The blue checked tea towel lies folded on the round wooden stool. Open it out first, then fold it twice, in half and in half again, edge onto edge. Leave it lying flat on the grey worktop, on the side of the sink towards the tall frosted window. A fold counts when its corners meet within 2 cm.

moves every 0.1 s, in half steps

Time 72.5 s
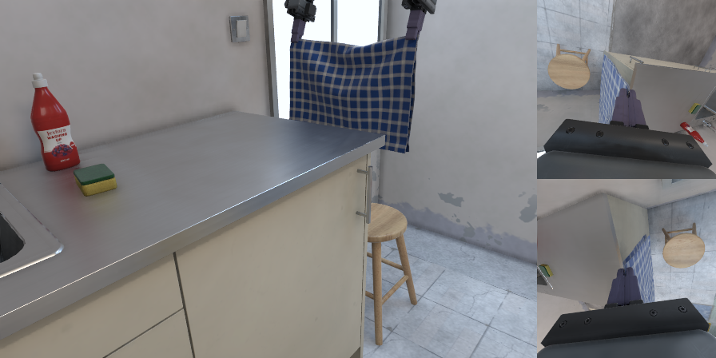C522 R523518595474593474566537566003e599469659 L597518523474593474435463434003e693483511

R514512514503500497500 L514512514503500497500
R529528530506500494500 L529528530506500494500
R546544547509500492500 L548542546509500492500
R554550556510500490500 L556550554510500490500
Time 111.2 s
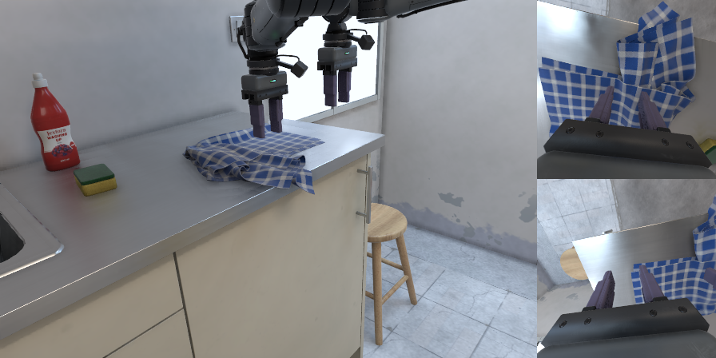C522 R540550483500600500430500429044e624483449 L497559457500600500430500429044e513488369

B500499500
B501491500
B502478500
B503463501
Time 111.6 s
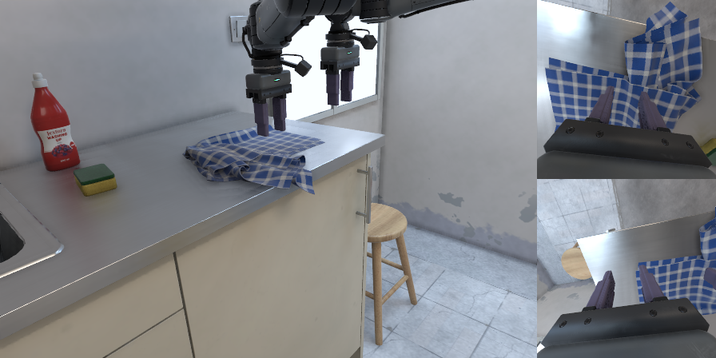C522 R543550486499600500430500429044e627483453 L499559460500600500430500429044e516488373

B504452501
B505446501
B505446501
B505451501
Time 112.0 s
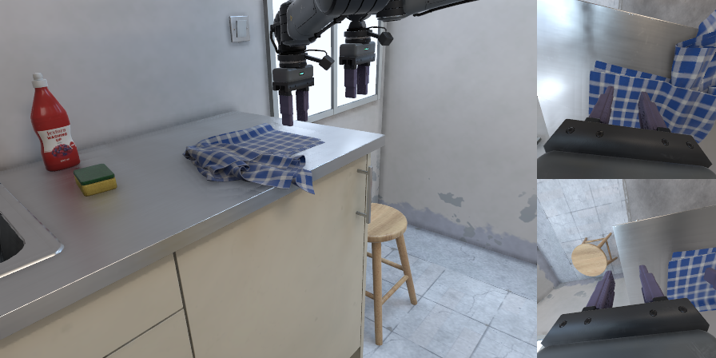C522 R559550507500600500430500428044e640483471 L516559481500600500430500429044e530488391

B504461500
B502475500
B500490500
hold
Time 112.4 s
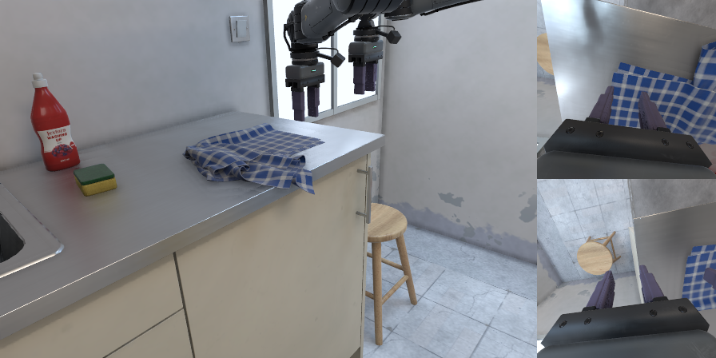C522 R565550515500600500430500428044e648483481 L522559489500600500430500428044e538488401

hold
hold
hold
hold
hold
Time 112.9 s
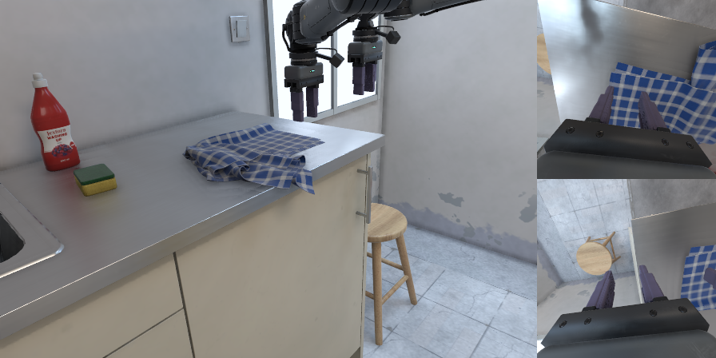C522 R564550514500600500430500428044e648483480 L521559488500600500430500429044e537488400

L501518501
L503536500
L504546499
L503550500
